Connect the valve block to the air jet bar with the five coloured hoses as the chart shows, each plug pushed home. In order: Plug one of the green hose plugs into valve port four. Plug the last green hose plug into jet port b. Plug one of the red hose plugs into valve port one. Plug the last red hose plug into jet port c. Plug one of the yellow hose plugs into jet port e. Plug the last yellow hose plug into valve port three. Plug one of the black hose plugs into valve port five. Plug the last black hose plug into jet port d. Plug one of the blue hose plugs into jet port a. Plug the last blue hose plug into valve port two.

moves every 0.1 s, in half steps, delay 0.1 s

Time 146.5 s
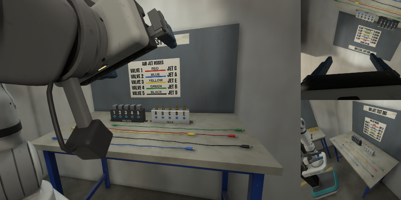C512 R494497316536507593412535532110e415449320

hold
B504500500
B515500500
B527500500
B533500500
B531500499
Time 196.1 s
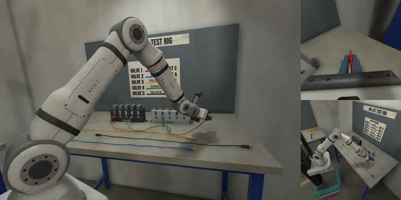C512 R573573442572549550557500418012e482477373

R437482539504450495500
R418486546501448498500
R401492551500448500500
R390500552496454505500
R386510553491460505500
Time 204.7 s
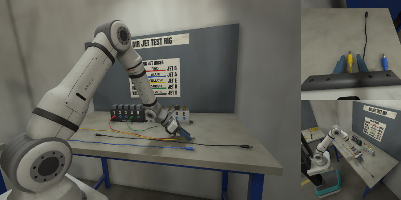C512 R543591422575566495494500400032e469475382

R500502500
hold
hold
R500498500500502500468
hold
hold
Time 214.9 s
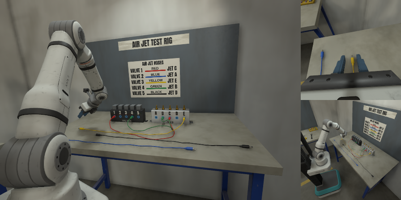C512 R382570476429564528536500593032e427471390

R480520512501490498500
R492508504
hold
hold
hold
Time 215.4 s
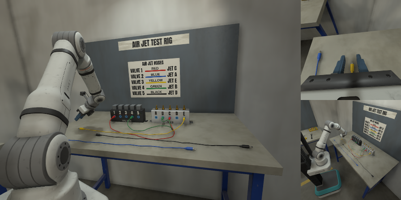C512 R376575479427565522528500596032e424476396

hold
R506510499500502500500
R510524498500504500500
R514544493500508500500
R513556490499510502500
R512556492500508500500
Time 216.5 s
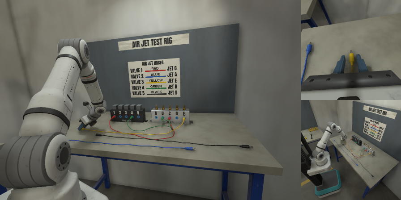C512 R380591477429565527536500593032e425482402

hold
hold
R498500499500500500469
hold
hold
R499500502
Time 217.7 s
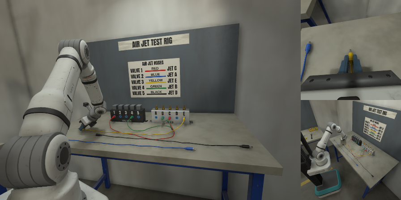C512 R379592478429565528537500593012e425482402

R515454520502536501500
R525448526502548504500
R534452525503554505500
R541456523506556505500
R548462524507558504500
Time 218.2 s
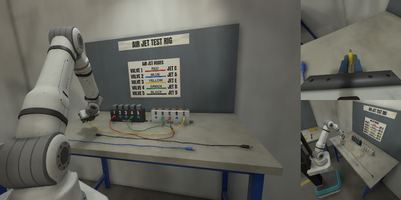C512 R384581483441563551566501575013e424473393

R553468523506558502500
R557474522506556502500
R566476518506554502500
R578482512504552501500
R593486507502552501500
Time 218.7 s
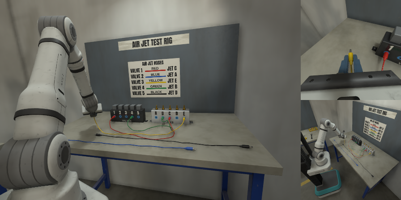C512 R401572489477557579596500528013e422467385

R612494502498552499500
R627500501496552499500
R632514497493546499500
R629528498490538500500
R612540502490526500500
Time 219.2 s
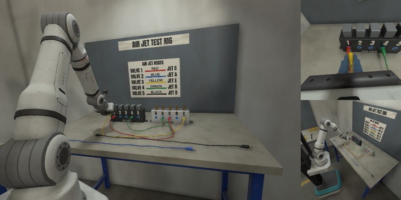C512 R432573488512561579599501485013e426465383

R589546509492518501500
R555542515494510501500
R526530516497504500500
R508516509
hold
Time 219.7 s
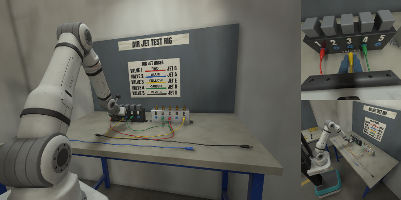C512 R448583491520565573596500473013e433471391

hold
hold
hold
R502498504
R501498508
R501498511
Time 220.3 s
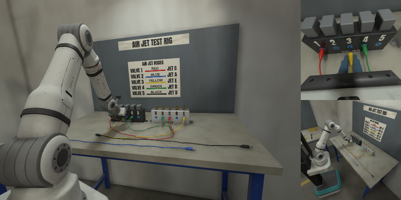C512 R449583492520565573596500474013e433472391

R501498511
R502500510
R504500511
R504500511
R503498513
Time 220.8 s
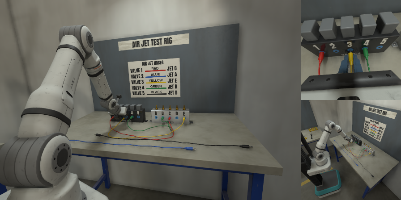C512 R449583495520565573596500473013e433473393

R503498515
R503498515
R503500515
R503500518
R505500519
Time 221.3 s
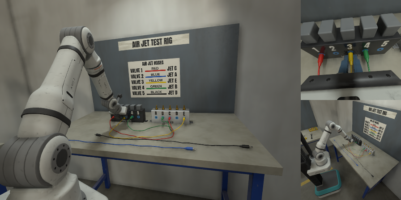C512 R450583496520566573596500473013e434474394

R503500518
R500500500500500500500
hold
hold
hold
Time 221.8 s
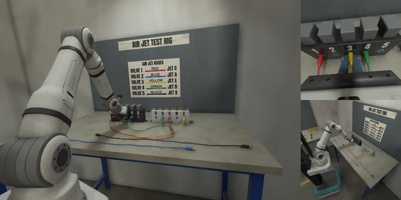C512 R450583497520566573596500474013e434474394

hold
hold
R500498500
R500498497
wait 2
R500498497501500498514
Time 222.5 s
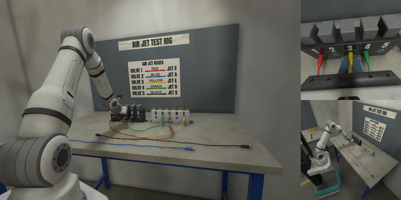C512 R450583497520566573596500474013e434474394

R500498497501500498511
hold
R498498499
R498490496500498500508
R495474488502496501500
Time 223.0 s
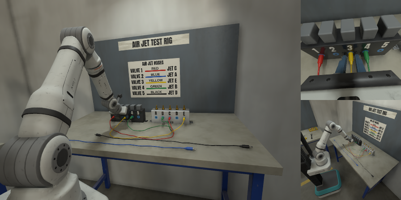C512 R450583497520565573596500474024e434474394

R492456475503490500500
R488446461506480499500
R486444454507472498500
R484450450507468498500
R478458448506466499500
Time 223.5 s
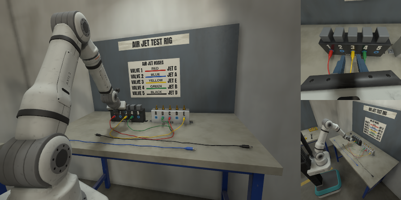C512 R447570488508562578599500490032e435465383

R476462444506462502500
R473468436504458501500
R466482425503452500500
R457492417502448501500
R455500413499444502500
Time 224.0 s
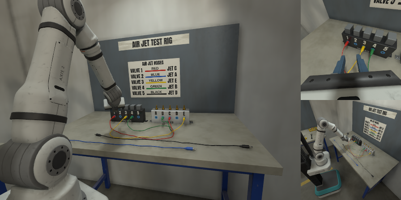C512 R439562471478558578596499528032e438457368

R454506415497444500500
R459512424497442497500
R461518437495442496500
R462528448494444495500
R458536463494446495500
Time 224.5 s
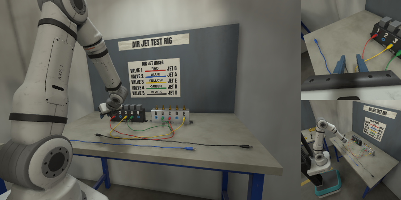C512 R428565450444561556570500571032e442456363

R459544484495454493500
R466548500495464493500
R475540508497476495500
R485526509498488496500
R493512505
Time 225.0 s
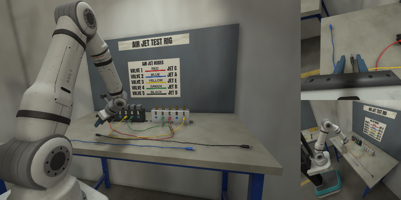C512 R419576448433567532543500590032e443462375

hold
hold
R499510502
R496522502500498500500
R492538504
R491548505
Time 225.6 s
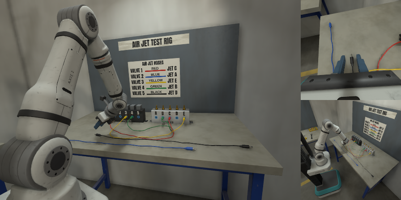C512 R418579449433567531542500591032e444464379

R492548504
R493540502
R497526500500498500500
R497516500
R500510500
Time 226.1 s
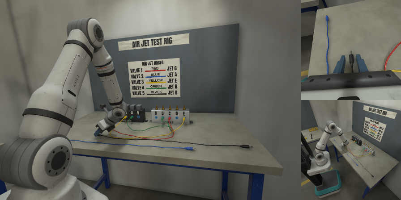C512 R416590449432567530541500591032e445470387

R500506500
R500502500
hold
R500500500500500500468
hold
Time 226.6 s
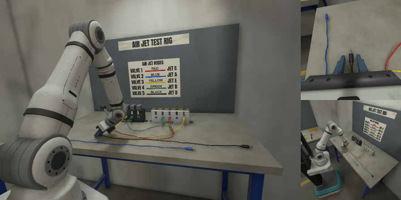C512 R416592450432567530541500591032e445471389

hold
hold
hold
hold
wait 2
R502482507502508501500
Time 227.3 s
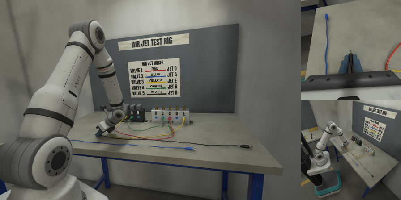C512 R416592450432567530541500591013e445471389

R509462518502518501500
R525446529502534501500
R541440539500546503500
R553444546502554504500
R560452550503558503500
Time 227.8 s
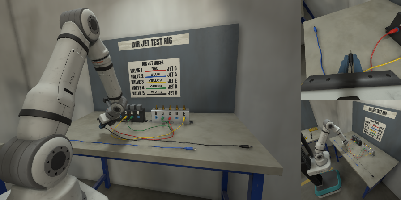C512 R421582455440566545560500580013e444465380

R564460551504558501500
R570466550504558501500
R576474550502558501500
R580482548500558500500
R582490545501558498500
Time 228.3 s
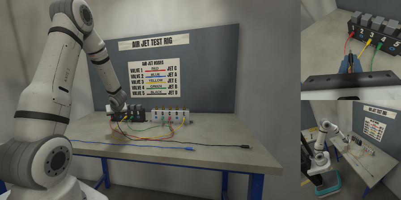C512 R441571470474563573594501533013e442460373

R584500543500558497500
R583516540497554497500
R582528536496548499500
R574542533494540501500
R563552531494530501500
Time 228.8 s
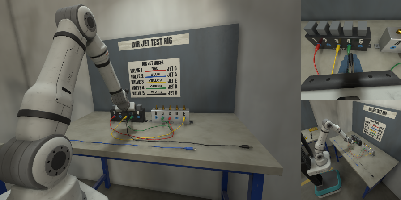C512 R461573480508564576599500489013e442463378

R539548525497518500500
R517536517498508499500
R505518507
hold
R500502500
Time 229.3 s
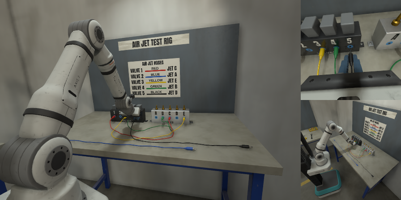C512 R470583485519567572597500474013e445470388

hold
R499500502
R502498504
R502498507
R502498510
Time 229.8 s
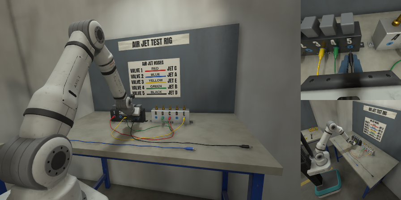C512 R471583486519567572597500474013e445471388

R502498510
R502498510
R504496511
R504498514
R503500513
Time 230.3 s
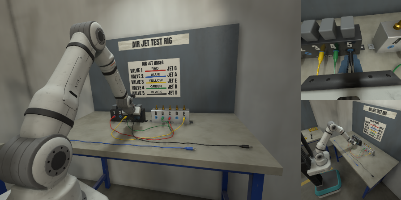C512 R471583489519567572597500474013e445472389

R503500513
R504500514
R504500514
R504500514
R506500515
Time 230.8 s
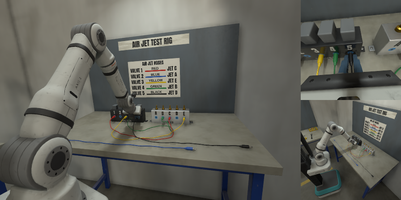C512 R472583491519567572597500474013e446473391

R506498518
R506498518
R506498518
R505498522
R500500503503500500500
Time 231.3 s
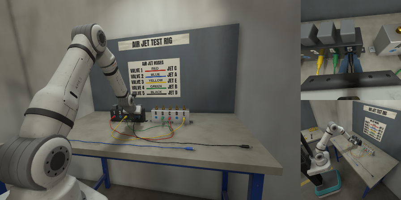C512 R472583492519568571597500474013e446473391

hold
hold
hold
hold
hold
R501498498501502498500
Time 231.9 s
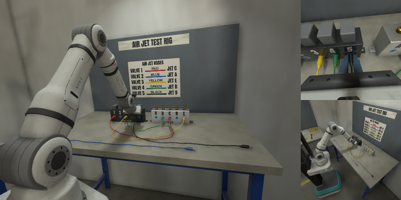C512 R472583492519567572597500474013e446473391

R499498494
R499498494503500500500
hold
hold
hold
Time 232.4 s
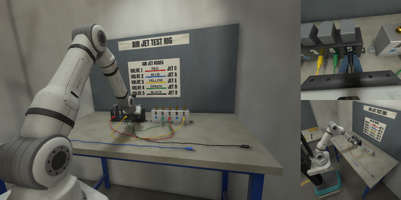C512 R472583492519566573597500474013e446473391

R498498499
hold
hold
hold
R498498499500500500514
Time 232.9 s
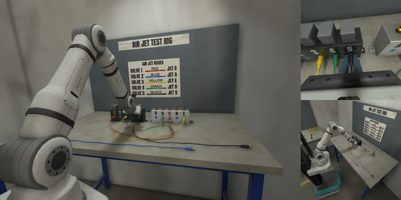C512 R472583492519566572597500474013e446473391

R498498499500500500511
hold
hold
R501494496500500500506
R500476484500504500500
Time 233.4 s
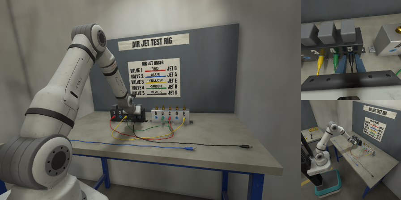C512 R472583492519566572597500474024e446473391

R499458473501510498500
R499446463503518500500
R508444452503528500500
R531442437504538498500
R552450424503544497500
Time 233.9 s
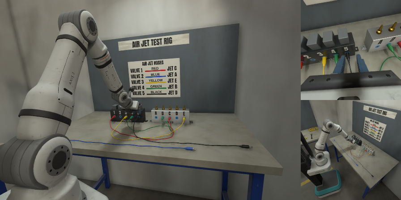C512 R473570482532565569591501458032e442465382

R575464412503544497500
R589478408501542498500
R601488409501540498500
R607492412503538497500
R611496413501536498500
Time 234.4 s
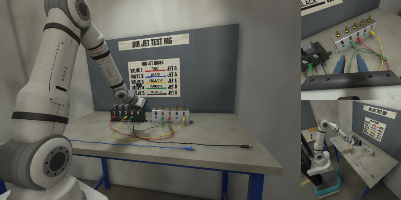C512 R492563462554563556571500430032e442458368

R613494414501536498500
R617498415500534497500
R620502418500532497500
R617506418500534500500
R613506417500534500500
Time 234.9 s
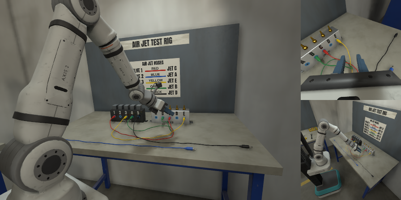C512 R526562437571561535544500410032e450457363

R614506418498532499500
R617506421498532499500
R616510422500534500500
R612512424500534500500
R611514428500534500500
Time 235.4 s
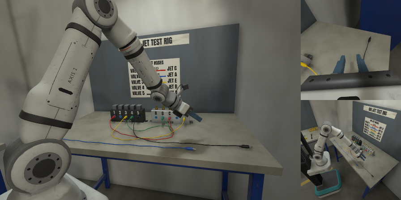C512 R555565415578562512516500401032e463461362

R613516432500536500500
R615522439500536500500
R611530447502536501500
R598536459500532503500
R580536473499528502500
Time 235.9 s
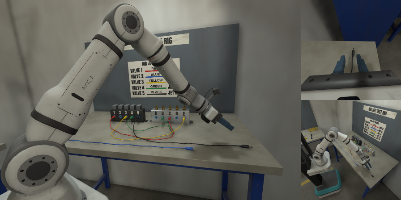C512 R585571399576563488484500401032e480471365

R553530486500520500500
R531522494500512500500
R513510500
hold
R500500500
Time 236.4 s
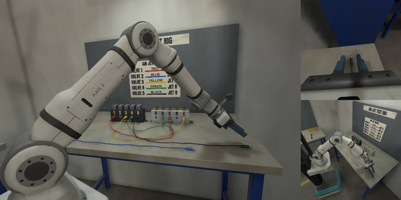C512 R595577397573564478471500404032e491481369

hold
R501504498
R503512500
R504524498
R508540496
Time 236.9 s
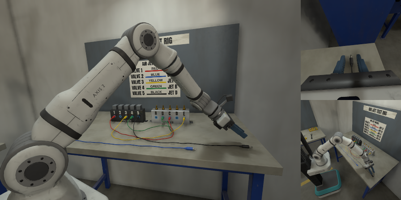C512 R595578396574564478471500404032e491482369

R511548496
R510548498
R506536499
R503524500
R501516498
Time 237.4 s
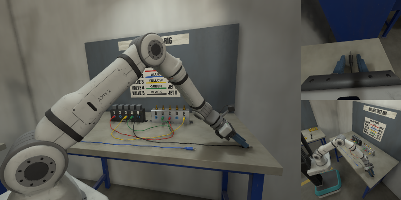C512 R597589396574564478471500404032e496488371

R501510498
hold
hold
R500500500500500500468
hold
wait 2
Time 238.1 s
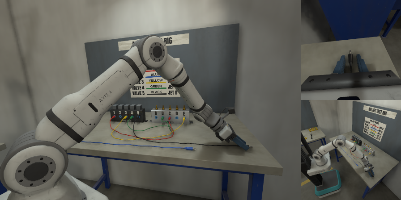C512 R597591396574564478471500404032e497490372

hold
hold
hold
hold
R496484507501492498500
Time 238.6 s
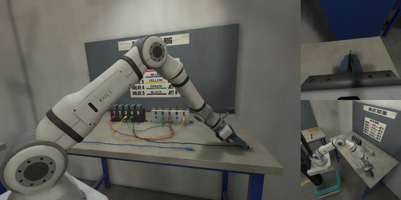C512 R597591396574564478471500404013e497490372

R492466516501484498500
R480450533499470494500
R469446550499458492500
R459448562499450489500
R451454569502448488500
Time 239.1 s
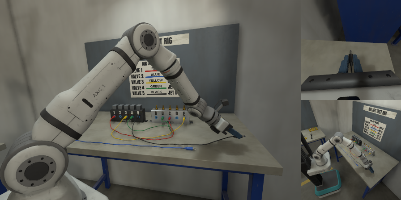C512 R592581404580560497496500400013e491482369

R450464570502450488500
R448468569502450491500
R444474568504450493500
R438476568502450494500
R433480575504448495500
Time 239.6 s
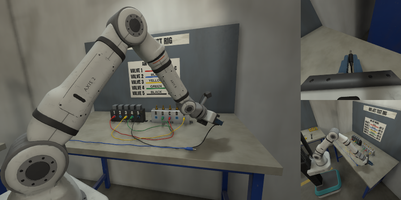C512 R578572423578552535541500409013e483473366

R429486579503448497500
R426492584500448500500
R421498586499448502500
R417506585497450503500
R411514582495452506500
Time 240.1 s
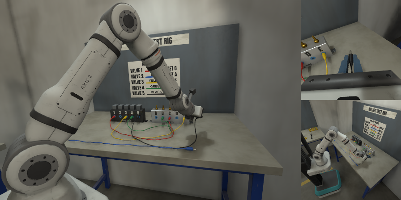C512 R558570444554552566578500437013e478470366

R408524580489454507500
R410532574486456507500
R428540565486466507500
R451544556488476505500
R473538542493486502500
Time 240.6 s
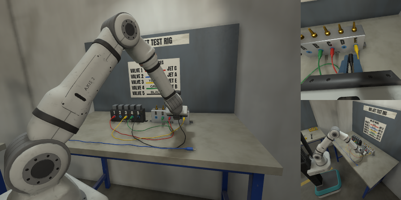C512 R537578463524562575595500469013e477473373

R490526528497492500500
R498512512
hold
hold
hold
